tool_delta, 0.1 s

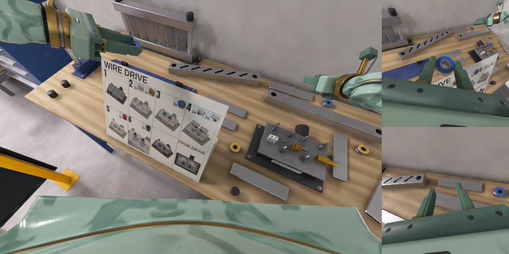R 442 394 423, 3 58 82, 100 0 -4, 42. L -149 229 365, 77 50 41, 47 0 -88, 39. Base. Camera 572, 0 87 50, 100 0 0

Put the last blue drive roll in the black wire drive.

R500500500 L500499500500500500490 B492471526
